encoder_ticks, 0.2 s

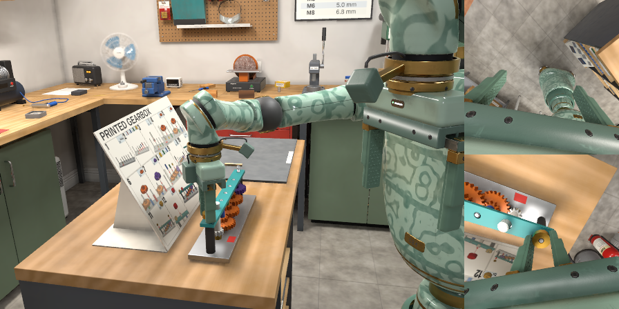R joints 92 16 -70 66 123 -130 -85, 598 -114 105, 0 0 -100, 1 100 0, 27. L joints 136 50 -102 90 164 -135 91, 486 305 295, 0 0 -100, 0 -100 0, 110. Torso joints 286. Base. Camera 811 644 490, -32 -90 -31, -94 34 -3
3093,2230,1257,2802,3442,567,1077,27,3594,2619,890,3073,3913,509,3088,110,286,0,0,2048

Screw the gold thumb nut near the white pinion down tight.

3127,2238,1194,2801,3461,623,1363,0,3594,2620,891,3072,3912,509,3087,110,286,0,0,2048
